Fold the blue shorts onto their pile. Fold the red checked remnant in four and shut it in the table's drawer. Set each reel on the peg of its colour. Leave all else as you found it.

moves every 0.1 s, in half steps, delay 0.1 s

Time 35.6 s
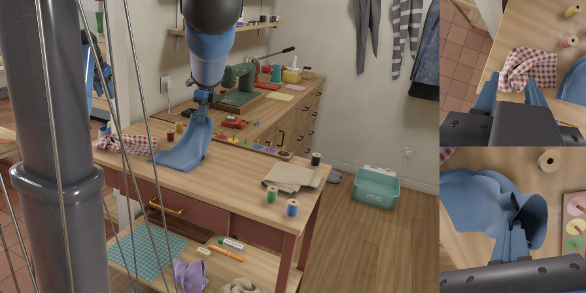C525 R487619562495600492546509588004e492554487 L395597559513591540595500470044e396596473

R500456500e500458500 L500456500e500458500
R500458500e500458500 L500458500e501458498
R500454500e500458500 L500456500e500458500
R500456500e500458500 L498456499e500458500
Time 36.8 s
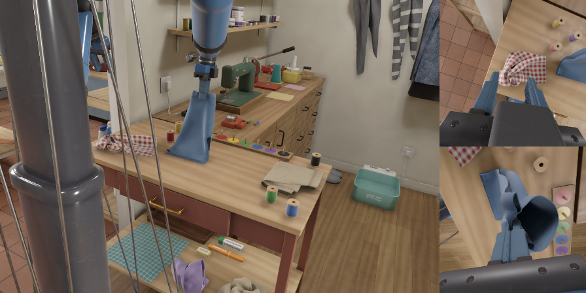C525 R487597562495600492546509588004e492529487 L395575558513591540595500470044e396571473

R500498500
hold
hold
hold
R506484494503496497500
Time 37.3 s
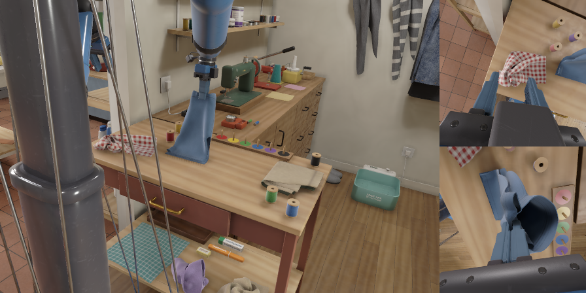C525 R487597562495600492546509588004e492529487 L395574559513591540595500470044e396571473

R515470488508492494500
R521460484513490492500
R526454482516488491500
R531458479514486490500
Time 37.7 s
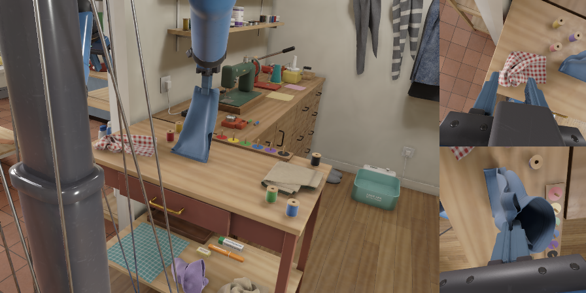C525 R491590559500600500541500591004e492538481 L395575559513591540595500470044e396571473

R533464480513486492500
R534474482512484491500
R536482481512482491500
R541488481512480491500
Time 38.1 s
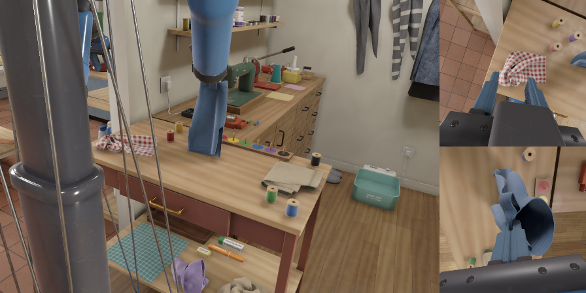C525 R498583555506599510530488595004e494546473 L395574559513591540595500470044e396571473

R543490479512478491500
R544490477512476491500
R547490476509476493500
R547490476507476492500
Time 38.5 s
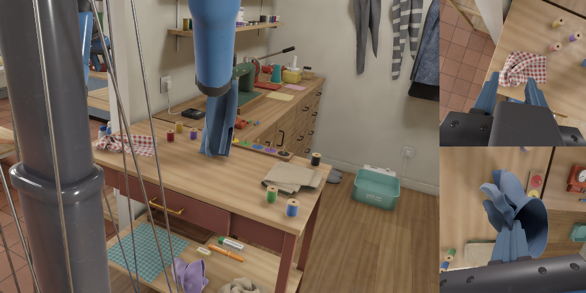C525 R508581550509597521512478597004e497553465 L395574559513591540595500470044e396571473

R549492477507474492500
R549494477505474491500
R545494476501476492500
R545492474499476491500
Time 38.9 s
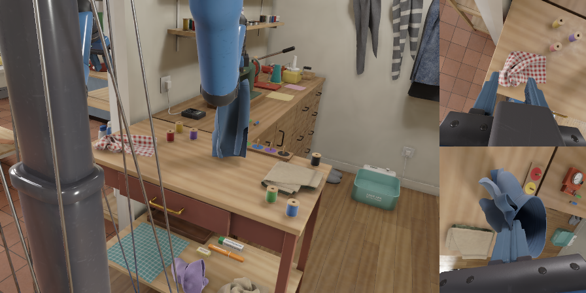C525 R518579545511596527492474596004e501557459 L395574559513591540595500470044e396571473

R545492474497476490500
R545492476496476488500
R545494476496476488500
R545494474494476487500
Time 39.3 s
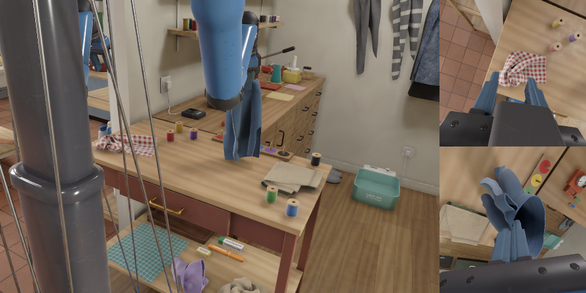C525 R530578539513595527470478593004e505559455 L395574559513591540595500470044e396571473

R545494474492476487500
R545494474492476487500
R545494474493476485500
R545494474493476485500
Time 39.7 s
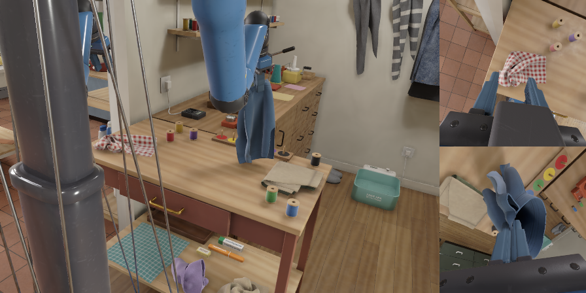C525 R540577533518595524451487586004e507560453 L395574559513591540595500470044e396571473

R546496472490476486500
R546496472490478486500
R547496474490480486500
R550496473488480485500
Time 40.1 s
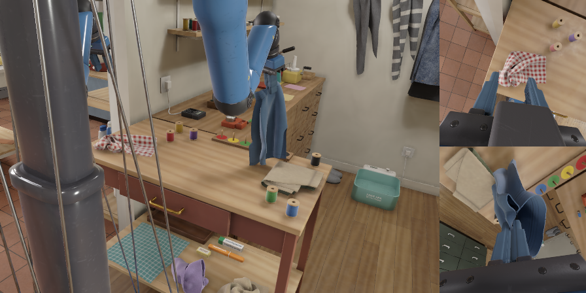C525 R549576528524595522438498578004e509561451 L395574559513591540595500470044e396571473

R551496469486478486500
R552496467482478485500
R554496466479480482500
R552496467477482481500
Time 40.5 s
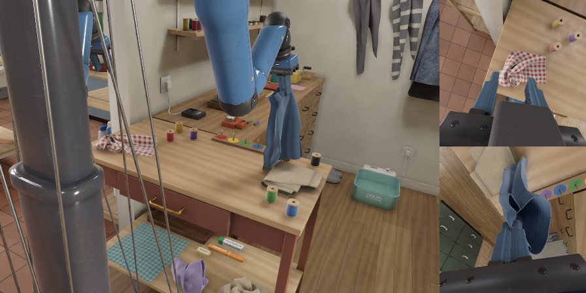C525 R560576521531594515426514566004e512561450 L395574559513591540595500470044e396571473

R549496469476482483500
R544496473476486483500
R538496477478492484500
R530496481480498484500
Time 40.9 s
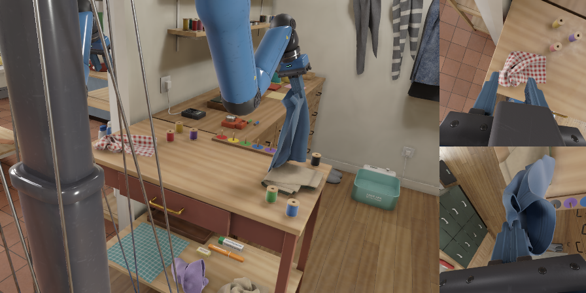C525 R572575514543590501423536552004e515560451 L395574559513591540595500470044e396571473

R527496484480500484500
R522498485479500486500
R521498484479500486500
R520498486480500484500
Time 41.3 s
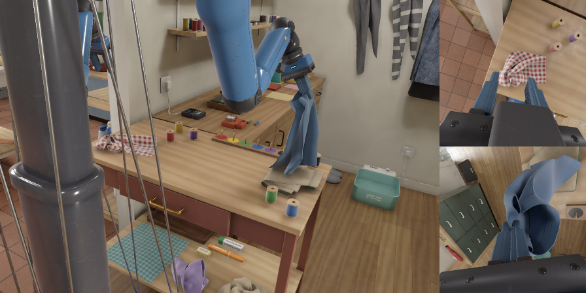C525 R576575511551585489426550546004e515559452 L395574559513591540595500470044e396571473

R519500490482500485500
R516500491483500488500
R514498490484500490500
R510498491486500491500
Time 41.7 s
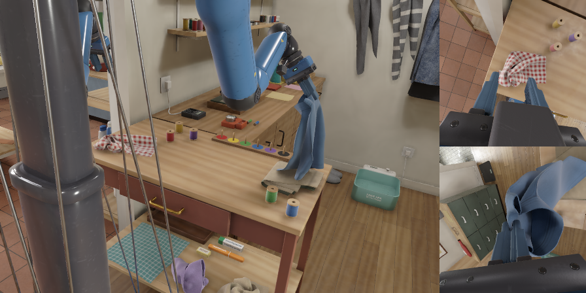C525 R580575509559578478432562539004e514558454 L395574559513591540595500470044e396571473

R506500494490500492500
hold
hold
R500498500
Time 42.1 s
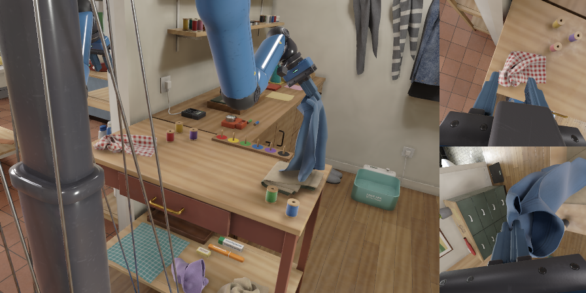C525 R582575508562574473435567535004e514558455 L395574559513591540595500470044e396571473

hold
hold
hold
hold
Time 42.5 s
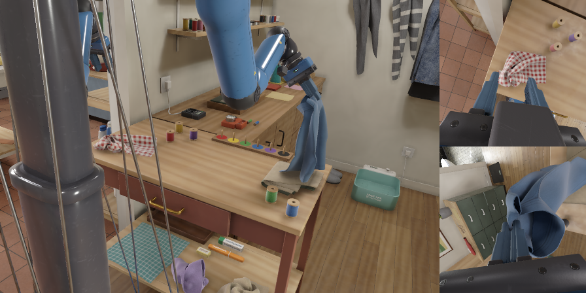C525 R582575508562574474435567535004e514558455 L395574559513591540595500470044e396571473

hold
hold
hold
hold
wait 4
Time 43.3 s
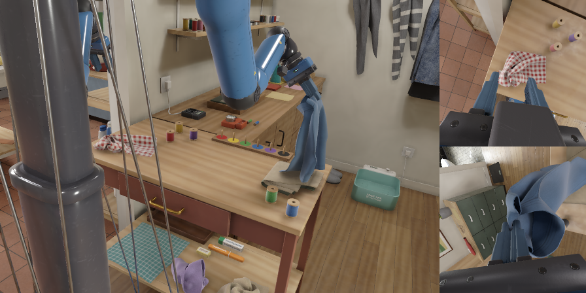C525 R582575508562574474435567535004e514558455 L395574559513591540595500470044e396571473

L510502495503506499540
L523506489503512499540
L531508485503516497540
L538508484502518494540
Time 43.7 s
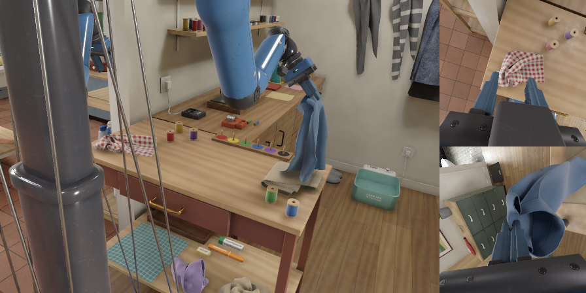C525 R582575508562574474435567535004e514558455 L399576557518590541593499462044e397571470

L543510479502520494540
L549512477504524495538
L553512476505526493500
L556514473505528493500
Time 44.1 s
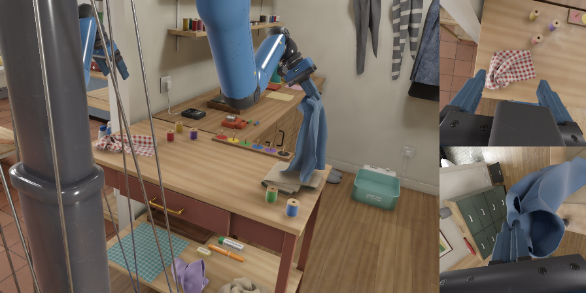C525 R582575508562574474435567535004e514558455 L408578553526588539586497449084e398572465

L559516470505530493500
L564516470505530491500
L566516468505532491500
L567516467505532491500
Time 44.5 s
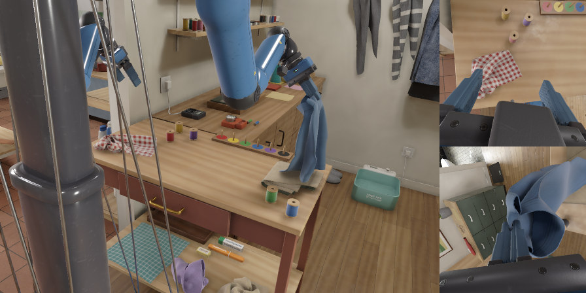C525 R582575508562574474435567535004e514558455 L422581546540585535572495431094e398572458

L567516467505534491500
L568516465505534491500
L569516467505534491500
L568516465505534491500
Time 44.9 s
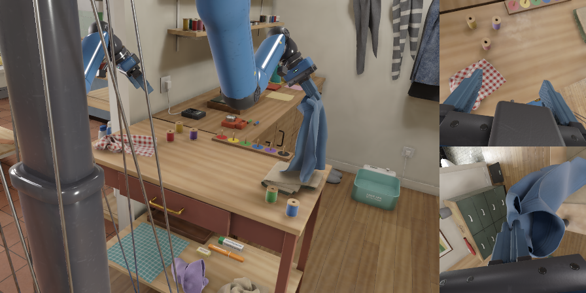C525 R582575508562574474435567535004e514558455 L437585539553581526552494415094e397572452

L565516466505534491500
L565516468505532491500
L563516467503530491500
L558514468505530491500
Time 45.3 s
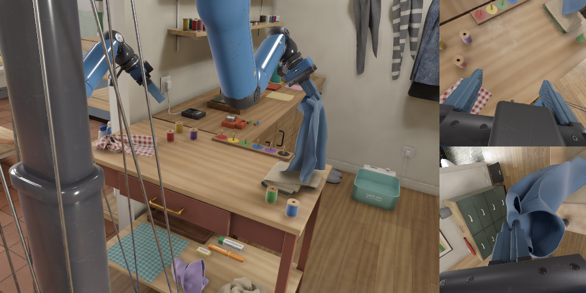C525 R582575508562574474435567535004e514558455 L452589532563577515528495404094e396571450

L555512471505530493500
L552512472503528492500
L547512474505524493500
L542510477504522495500
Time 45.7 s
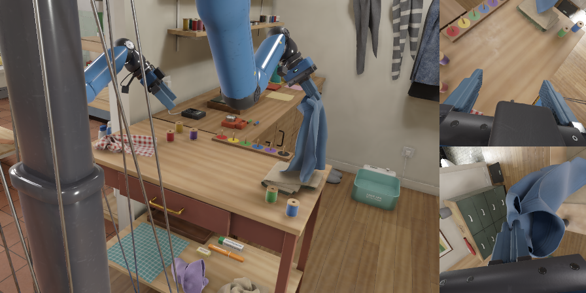C525 R582575508562574474435567535004e514558455 L464592525569573503507497400094e395572452

L535508479502518494500
L529506483502516494500
L524506487501512496500
L519504490503510499500
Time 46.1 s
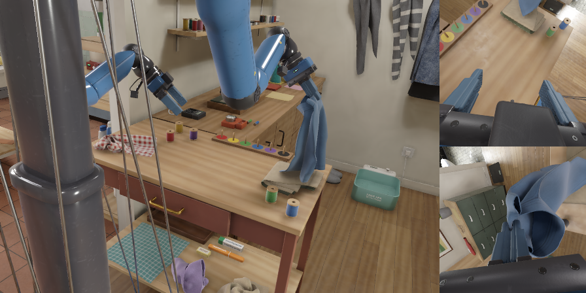C525 R582575508562574474435567535004e514558455 L472594521571570494492500400094e396572455

hold
hold
hold
R504494495496500499500 L501500498
R510490489495502496500
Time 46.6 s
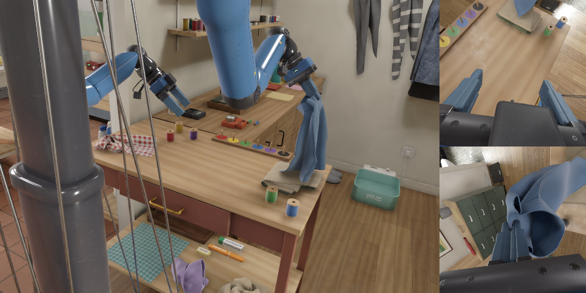C525 R582575508562574473435567535004e514557455 L473595520571570493490501401094e396572455

R515486486495504496500
R519484483493504495500
R520480480492504493500
R523478478490506492500
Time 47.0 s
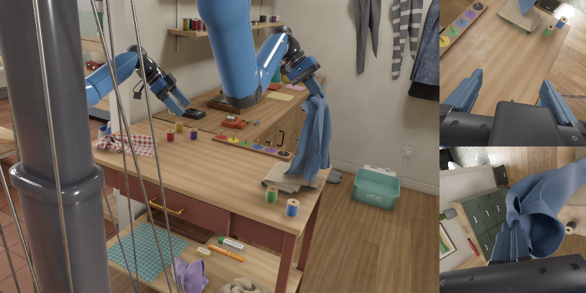C525 R585572505563571469437570533004e515557455 L474595520571570493490501401094e396572455

R523478478490506492500
R520480480490504492500
R519482481492504493500
R517482483494504494500
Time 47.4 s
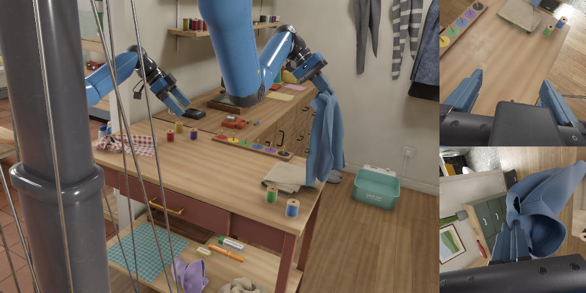C525 R590568500565565462442576530004e517556456 L474595520571570493490501401094e396572455

R514486486493504495500
R510490489
hold
R501498498499500497500
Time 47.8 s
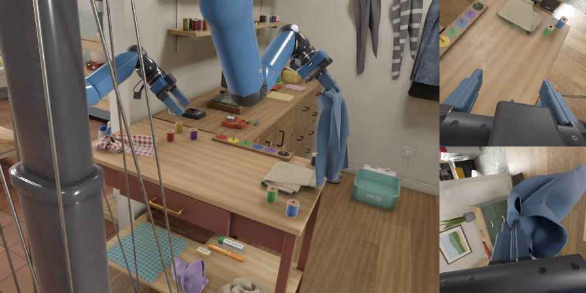C525 R593565497566562458445579529004e518556456 L474595520571570493490501401094e396572455

hold
hold
hold
hold
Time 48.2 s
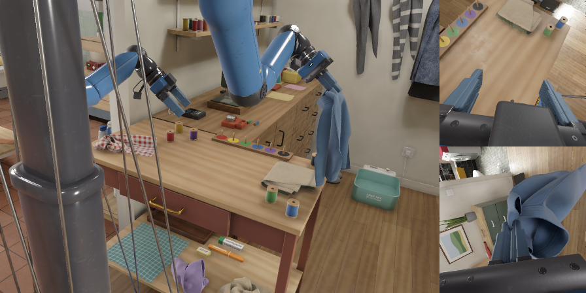C525 R593565497567561457446579528004e518556456 L474595520571570493490501401094e396572455

hold
hold
hold
hold
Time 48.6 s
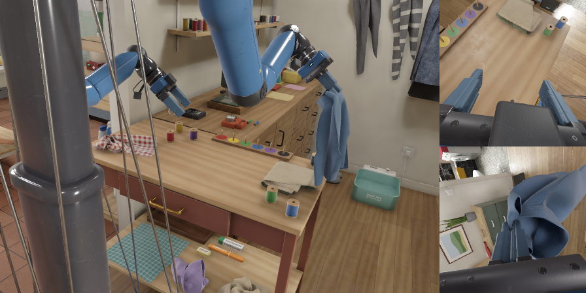C525 R593565497567561457446579528004e518556456 L474595520571570493490501401094e396572455

hold
hold
hold
hold
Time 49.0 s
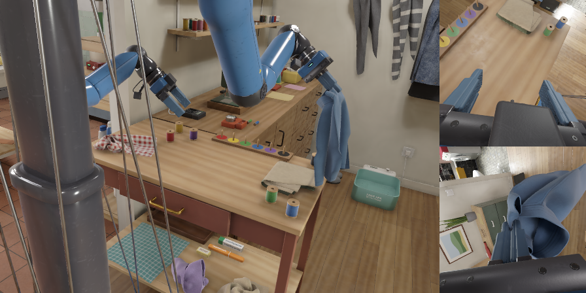C525 R593565497567561457446579528004e518556456 L474595520571570493490501401094e396572455

hold
hold
hold
hold
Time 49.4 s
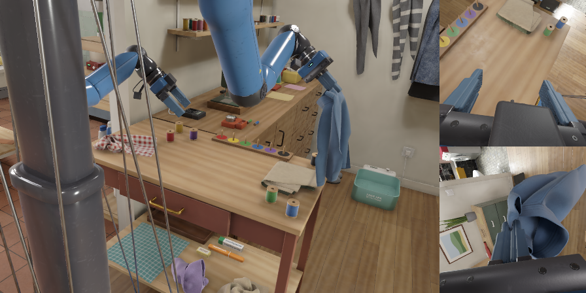C525 R593565497567561457446579528004e518556456 L474595520571570493490501401094e396572455

hold
hold
hold
R500498500500500500500
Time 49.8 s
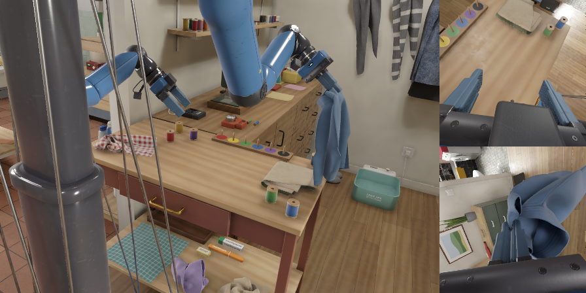C525 R593565497567561457446579528004e518556456 L474595520571570493490501401094e396572455

R503502499502500505500
R508506496507500511500
R513512494510500514500 L500498500
R515514493511498517500
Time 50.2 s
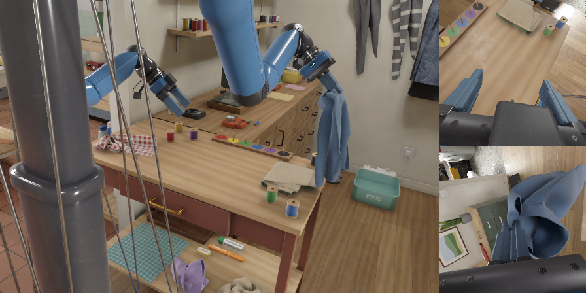C525 R594566497563566459442575531004e519555456 L474595520571570493490501401094e396572455

R518516491514498520500
R520516492515498522500
R520518492517498525500
R520518490516498527500
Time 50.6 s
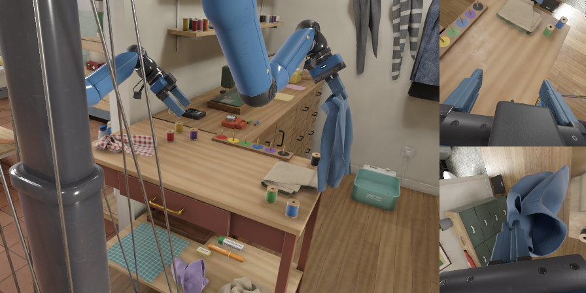C525 R598570495552579468430561537004e524555454 L474594520571570493490501401094e396572455

R520518490516498527500
R520518490517498525500
R520518492517498525500
R518516491515498524500
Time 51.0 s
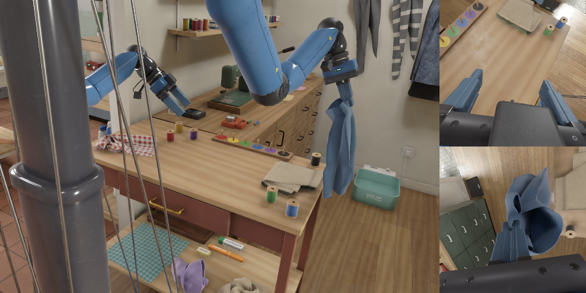C525 R603575493536591479420542543004e531553452 L474594520571570493490501401094e396572455

R515512493514500520500
R513510494511500517500
R510508495508498513500
R507506498507498511500
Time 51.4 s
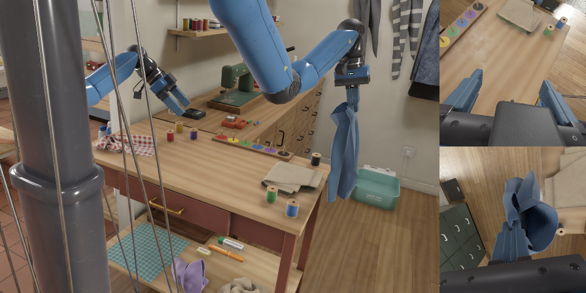C525 R606578492522597488414525545004e537550450 L474594520571570493490501401094e396572455

hold
hold
R498498499
hold
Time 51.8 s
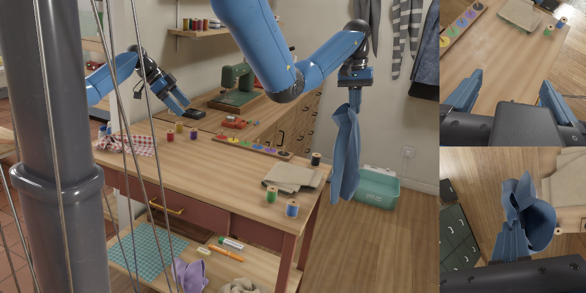C525 R607578492519598490413521545004e539549449 L474594520571570493490501401094e396572455

hold
hold
hold
hold
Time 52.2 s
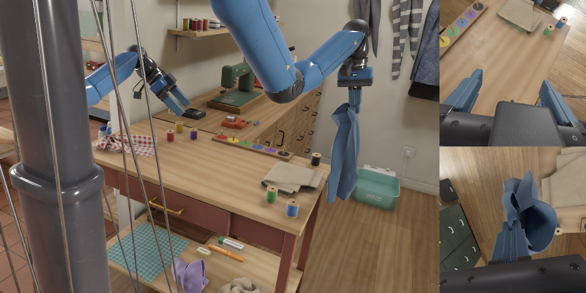C525 R607578492519598490413521545004e539549449 L474594520571570493490501401094e396572455

hold
hold
hold
hold
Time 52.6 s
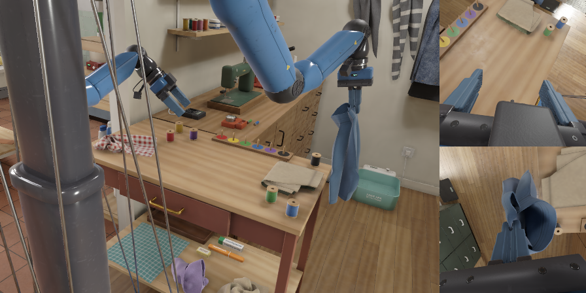C525 R607578492519598490413521545004e539549449 L474594520571570493490501401094e396572455

hold
hold
hold
hold
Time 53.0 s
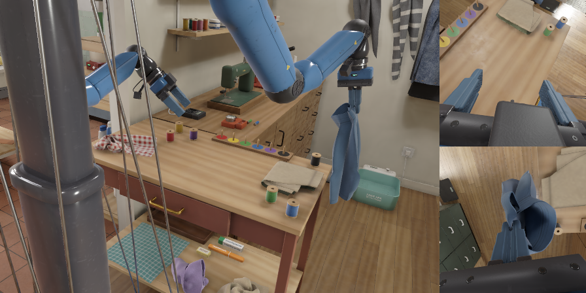C525 R607578492519598490413521545004e539549449 L474594520571570493490501401094e396572455

hold
hold
hold
hold
